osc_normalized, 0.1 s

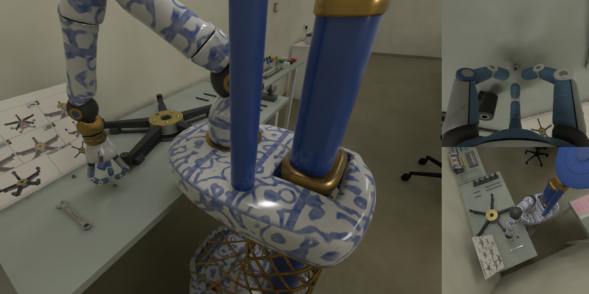R 391 229 813, 0 0 -100, 84 54 0, 24, tips 0 -20 132, 17 10 133, -17 10 133. Base. Camera -230 452 1296, 49 -66 -56, -82 -58 -3

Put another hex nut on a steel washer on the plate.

[0.000, 0.001, -0.014, 0.000, 0.000, -0.005, 0.66, 0.000, 0.000, 0.000, 0.000, 0.000, 0.000, 0.000, 0.000, 0.000, 0.000, 0.000, 0.000]
